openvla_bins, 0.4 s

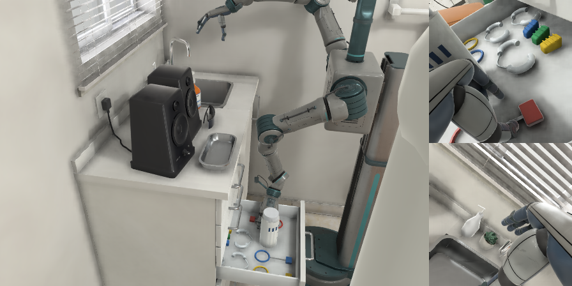R -17 -468 1572, -21 85 48, -97 -26 3, 93, tips 15 -10 122, 21 103 119, 4 105 123, -13 105 119, -28 102 98. L 198 351 1606, -24 79 56, 20 -52 83, 21, tips 16 -17 122, 15 -71 123, 6 -36 87, -9 -31 79, -18 -32 71. Camera 1161, 0 -85 -53

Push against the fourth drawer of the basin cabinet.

128 128 128 128 128 128 255 128 128 128 128 128 128 128 128 128 128 128 128 128 128 128 128 128 128 128 128 128 0 132 93 113 134 161 114 128 130 124 128 129 123 129 129 123
